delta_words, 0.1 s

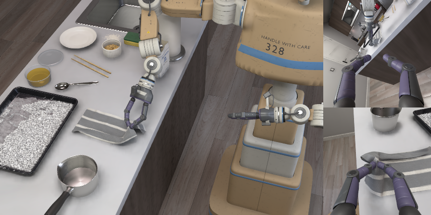R -146 1259 1173, -37 63 -68, -84 8 54, 0, tips 0 -9 147, 0 7 148. L 234 1206 1154, -96 20 18, 27 75 60, 28, tips 0 22 146, 0 -22 147. Camera 2239, -2 71 71, 100 2 0

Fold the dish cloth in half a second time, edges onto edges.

R left 25 up 27 away 18 tipnear 2 cw 2 tipright 2t500519491i500474486 L right 0 open 1t500500500i500500500
